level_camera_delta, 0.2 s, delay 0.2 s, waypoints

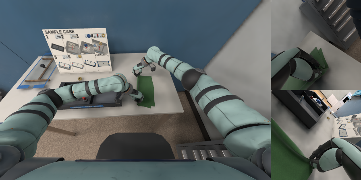R 15 518 477, 0 100 0, -100 0 3, 0, tips 13 36 103, 18 45 105, 3 44 104. L 12 516 254, 0 100 0, -100 0 0, 0, tips 13 -38 102, 17 -49 105, 3 -47 104. Base. Head 0 52. Camera 1396, 0 84 55, 100 0 0

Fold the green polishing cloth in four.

R492508500500501500500t502514494i499489495m501497499 L492506501500499501500t502488495i500512496m500502499 B500500500 E502500
